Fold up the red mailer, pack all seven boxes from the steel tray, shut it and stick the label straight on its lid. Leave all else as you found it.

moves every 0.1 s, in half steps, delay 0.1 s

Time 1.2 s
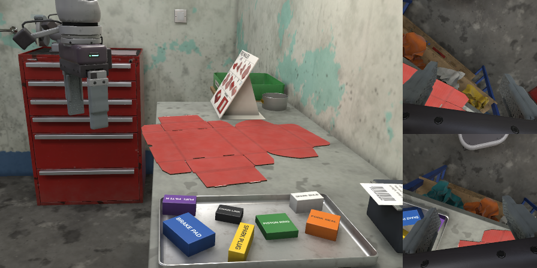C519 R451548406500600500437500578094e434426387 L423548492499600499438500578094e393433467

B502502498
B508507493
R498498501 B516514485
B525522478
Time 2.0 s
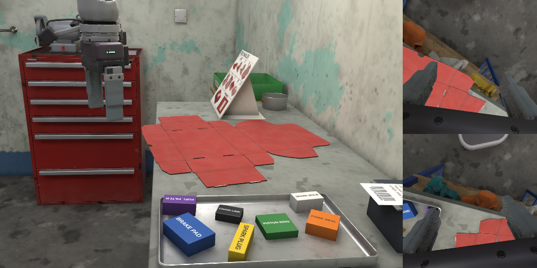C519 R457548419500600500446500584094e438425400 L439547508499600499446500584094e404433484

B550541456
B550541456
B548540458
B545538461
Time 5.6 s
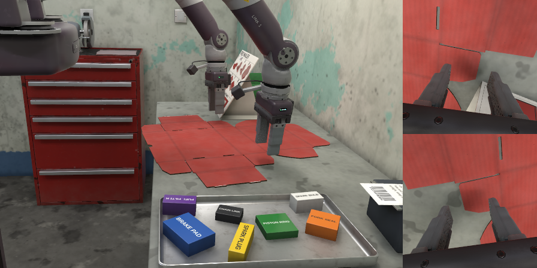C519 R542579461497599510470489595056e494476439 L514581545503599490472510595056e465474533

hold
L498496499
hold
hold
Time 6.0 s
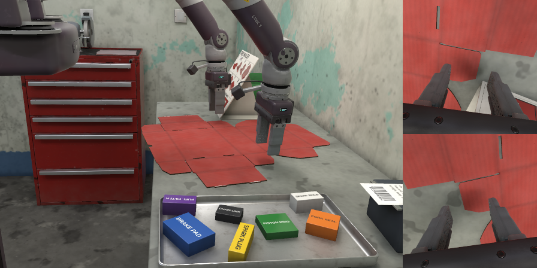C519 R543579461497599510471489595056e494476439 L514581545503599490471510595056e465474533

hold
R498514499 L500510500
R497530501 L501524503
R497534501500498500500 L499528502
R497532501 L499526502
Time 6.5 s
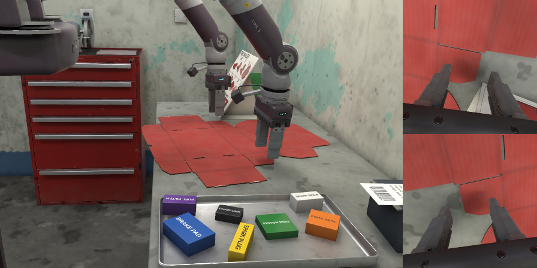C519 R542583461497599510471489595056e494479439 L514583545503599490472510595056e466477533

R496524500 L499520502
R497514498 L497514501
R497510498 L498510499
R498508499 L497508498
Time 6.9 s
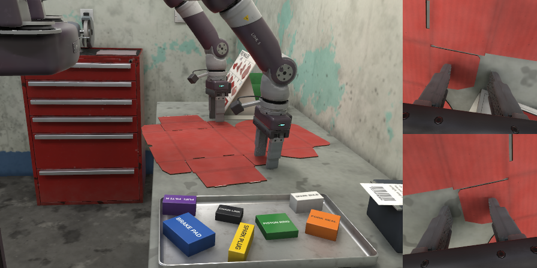C519 R542589461497599510470489595056e495484439 L515588546503599490472510595056e466482534

L498504499
hold
hold
R494506510 L502504488498498499500
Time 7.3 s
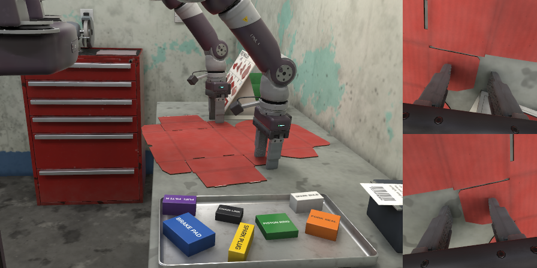C519 R542589461497599510470490595055e495485439 L514589546503600491472510595056e466483534

R490504522 L507502476
R489504528 L508502470
R490502529 L510502471
R492496523 L506494478
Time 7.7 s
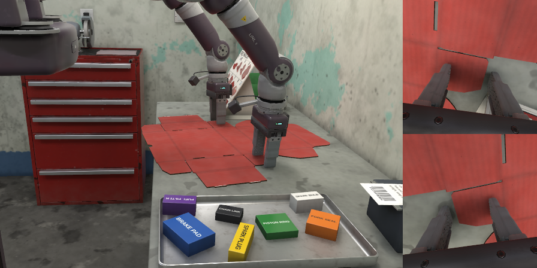C519 R541589464497600509470491595057e494485441 L516589542503600491471509595057e467483531

R493486517 L503484486
R493474517 L503474483
R491464520 L502468480
R489462524 L503464474
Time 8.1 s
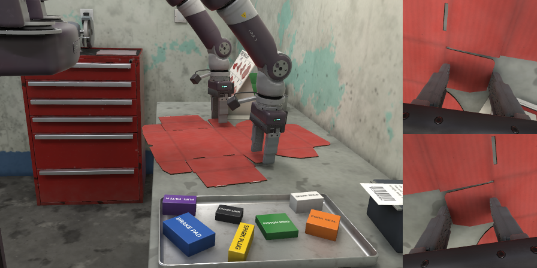C519 R541586466498600508470492595059e493482443 L517586541503600492471508595059e467480530

R489472524506500501509 L503470474496500500496
R496502500 L497500498494500499509
R503530474505500503497 L489532524
R505540475 L492542526496500500497
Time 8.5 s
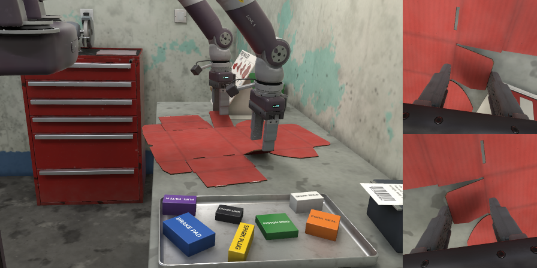C519 R540581467498600509469491595056e493477443 L517581539503600492471508595058e467475529

R501534489 L496534511
R494520506 L498518492
R490502517 L501500478
R492482518 L501484478
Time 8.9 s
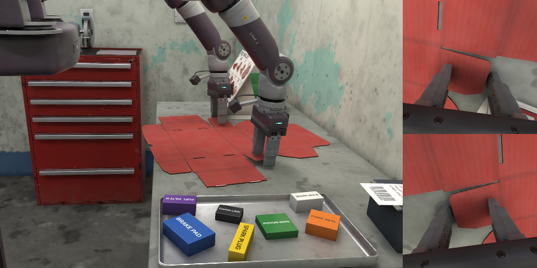C519 R541588465497599510470489595055e494484441 L516589542503599490471510595055e467482531

R492470518 L502472480
R491466525 L503466474
R487466532 L505466466
R486470536507500504500 L507470463492500498500
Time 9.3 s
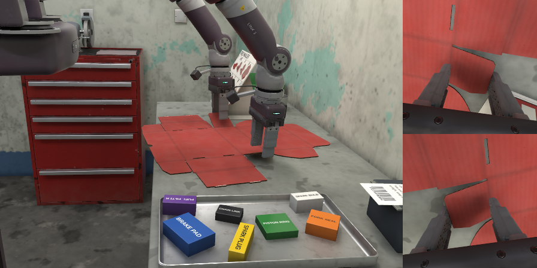C519 R540582468498600509470491595057e493479443 L517583539503600492470509595057e467477529

R488472533510500503500 L507470467489500499500
R489472531512500502497 L508472470488500498497
R487474532514500503500 L506476469487500495500
R485480535514500503497 L507480463485500494496
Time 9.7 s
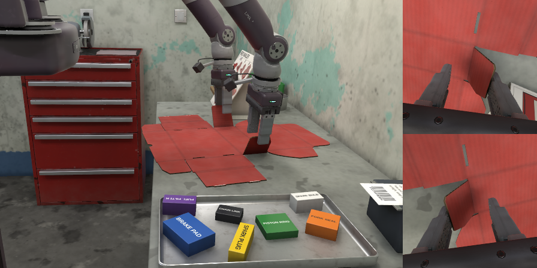C519 R538577475496599515470485594053e491474445 L519577532504599486470515594055e467472526

R485488538513500505500 L509486459486500497500
R486502540511500504497 L510502458488500498497
R488516541510500503500 L510516458490500497500
R487528539506500501497 L508528461494500499497
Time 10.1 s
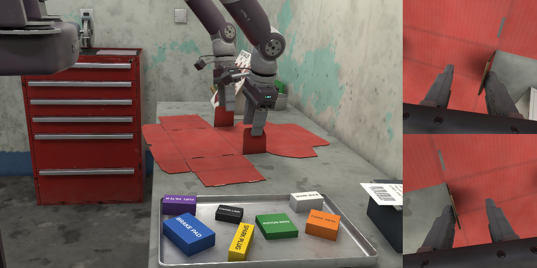C519 R535574483493597524471475592047e491474447 L522575523508597476471525592048e468471525

R487536534 L508536466
R490538526503500499497 L504538472498500499497
R494534515 L503534483
R496524507500500500497 L500524491501500498497
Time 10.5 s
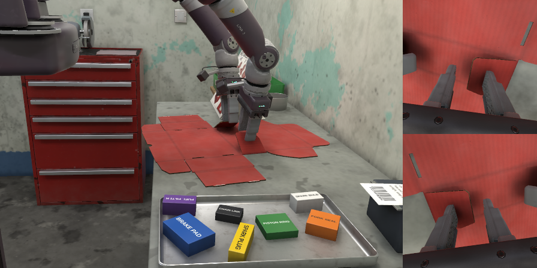C519 R533582491492596526471472592041e490482451 L524582516508596474471527592042e469479521

R496516502 L499516495
R496506500501500498497 L499506497500500500497
R496502500 L498502499
R497502501502500501497 L498502499498500499497
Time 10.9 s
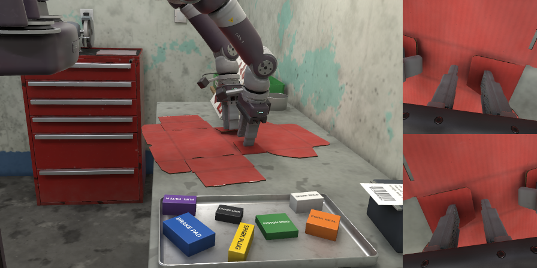C519 R533586492492596526471473592035e490485451 L524586515508596474471527592036e470483521

R497498501 L498498499
R499480495500500500497 L495480504498500499497
R502460485 L493458512500500500500
R506448469492500498497 L489448528510500503497
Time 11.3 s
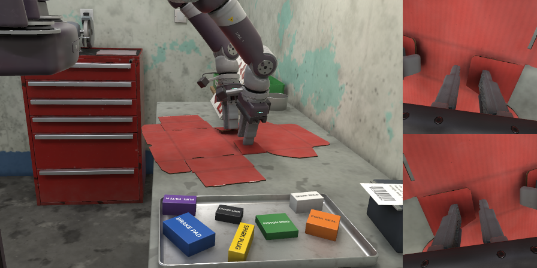C519 R533584491492596526471473592029e490484451 L524585515508596474472527592031e469481521

R510450455482500495500 L484450544518500505500
R514476434474500492503 L478478563526500508500
R512506422472500493529 L470506573528500507528
R477514436481500496500 L447514541518500505500
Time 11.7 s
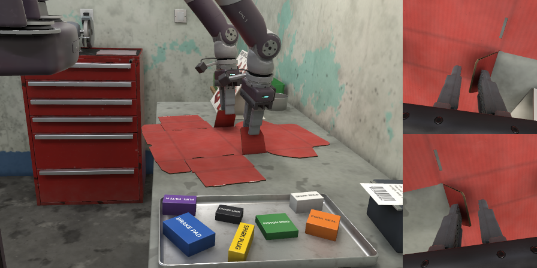C519 R535576482496599515470484594029e490474449 L521576525505599485471515594028e468472523

R431510456 L419510500505500503500
R410504460 L402504486500500500500
R407502457500500500500 L399502488498500499500
R414502449502500501500 L401504496
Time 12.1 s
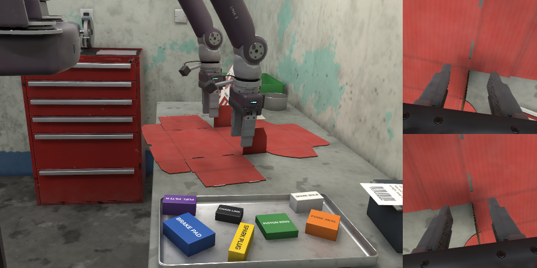C519 R525579470498600508470492595055e487466447 L506579528503600492471509595056e465464523

R421504444 L403506505497500501500
R422506442 L405506510
R422506442501500503500 L405506510497500501500
R422508442 L401508508
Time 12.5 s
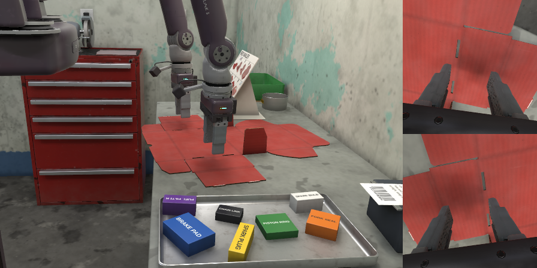C519 R508580458498600509470491595055e482458442 L485580528504599490471510595056e458458527

R423512445 L403512505497500501500
R435522456502500501500 L421520501
R451528472 L444528498497500501500
R476526486 L468526496496500500500
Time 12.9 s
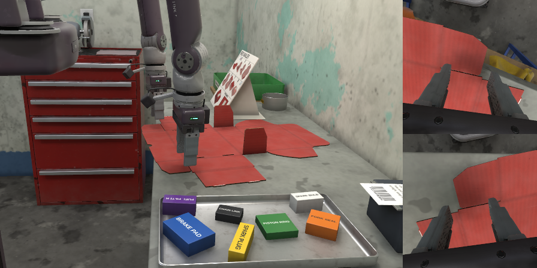C519 R493583447498599510470489595055e476459434 L465583529505599488471513595056e447458529

R493522496 L488520498496500500500
R498518499 L496516500
R498512499 L497514501
R497506498 L497506498
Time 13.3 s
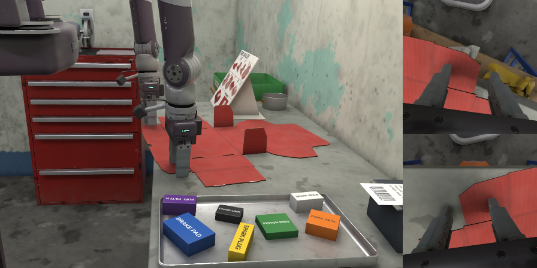C519 R490588445497599510470489595055e475464433 L461588529505599485471515594056e444464530

hold
hold
hold
R494504510 L503500490
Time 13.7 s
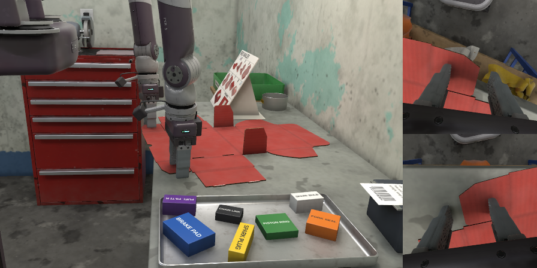C519 R490589445498600510470490595055e475464433 L461589529505599485471515594056e444464530

R491506520 L506498481
R491506527 L506498473
R491504532 L507498476
R494496527 L503492486498502499500
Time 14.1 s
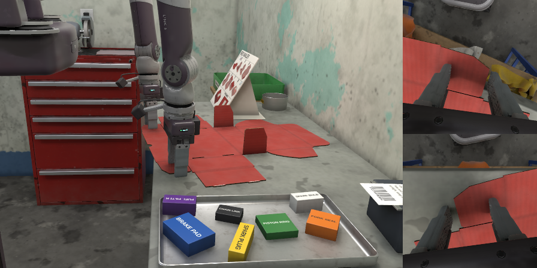C519 R489589447497600509470491595056e475463437 L462589525505599486471515594056e445465527

R498486520 L501482489
R496474519 L506474485502500501500
R495466518 L509470480505500503500
R494464522506500501509 L510468474502502501500
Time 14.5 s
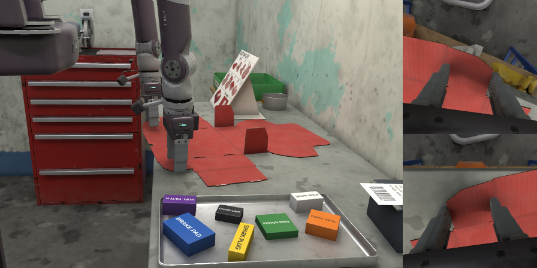C519 R488586450498600507470492595059e474461439 L463586524504599489470511595059e446461525

R494470522507500504497 L508474474496502500509
R502498501 L500502500
R508528477 L492530526491500500509
R511536476504500500500 L489536528493500496497
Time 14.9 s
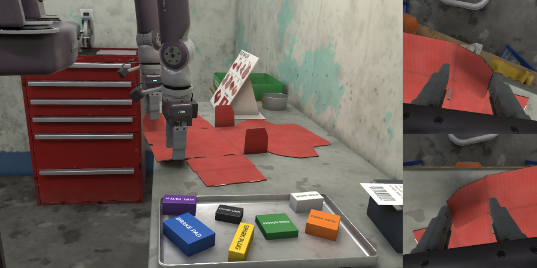C519 R487581451497600508470491595056e474456439 L464582522503600491471510595058e448456524

R503530490 L488530509491500495500
R493518508 L494516490
R489502519 L501502478
R492488518 L506486481503500502500
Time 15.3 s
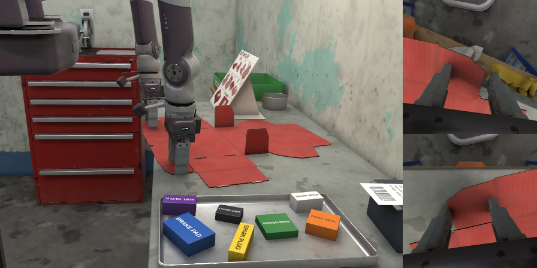C519 R489588449497599510470490595056e474463436 L463588525505599485471515594055e444464527

R497474514 L510474487505500503500
R496466516 L510466483506500501500
R492462523 L509462475
R490462526504500500500 L507464472498500499500
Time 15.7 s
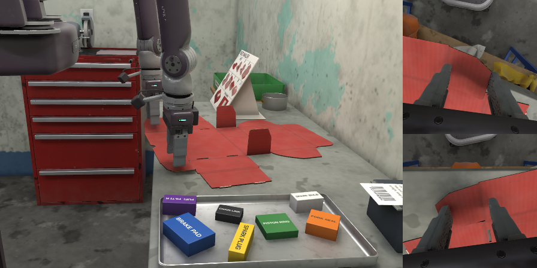C519 R488583453497599510470489595056e473459439 L465584521503599489471511595056e447458523

R490466526508500502497 L505468471494500499497
R489474528511500504509 L507474472490500497496
R489478531513500505497 L508478470486502497500
R489482535514500503500 L509482464486502497497
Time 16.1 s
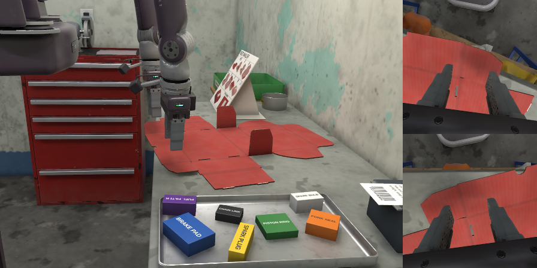C519 R485576459495599515471484594055e468453440 L467577515505599486471515595051e446452519

R489490540514500503497 L509490459486500497500e496498491
R486502540511500504500 L509504457488500498497
R487516539510500503497 L510516458490500497500
R488528537 L511528460492500498497
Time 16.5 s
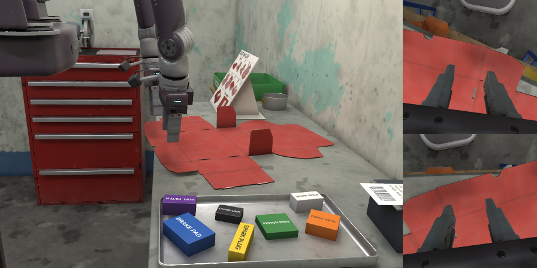C519 R483575467493597524471475592047e465454440 L469575507507597477472524593045e445453517

R490536534503500499497 L508536466497500498500
R492538526 L505538475500500500497
R493534517500500500497 L503534483
R495524509 L500524491499500497497
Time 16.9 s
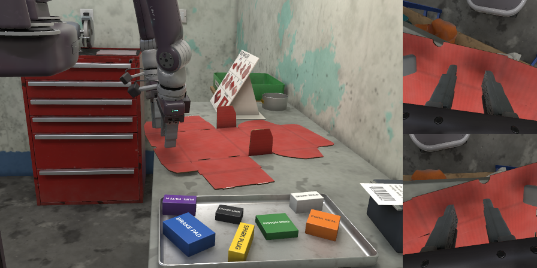C519 R481582474492596526471472592041e464462445 L472583499507596474472527592039e447460512

R498514503501500498497 L500514496
R497506501 L498506499500500500497
R498502499500500500497 L498502499500500500500
L498500499500500500497
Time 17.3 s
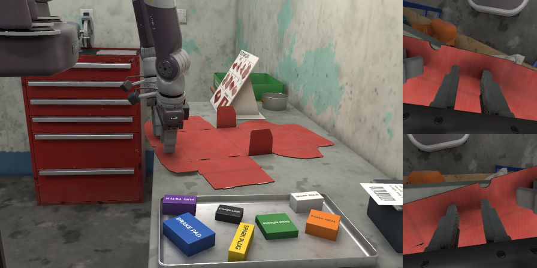C519 R480586476492596526471472592035e464466446 L472587498508596474472527592033e447464512

R499496497500500500497 L499494502
R499476493 L496476507500500500497
R500458484498500499497 L494458515503500499500
R506450469492500498500 L489450528511500501497
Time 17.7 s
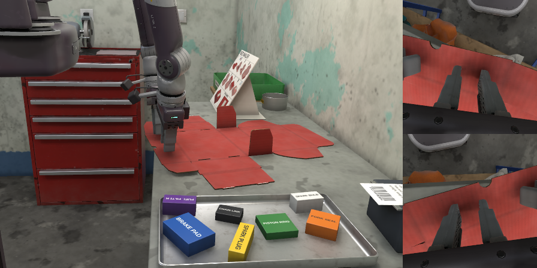C519 R481584475492596526471472592029e464464445 L472585499508596474472528592027e447462512

R512452454482500495504 L484454544518500505500
R518480436474500492500 L480480564526500508506
R516508427472500493500 L484508576527498509500
R486518444478500494500 L526516559519498506500
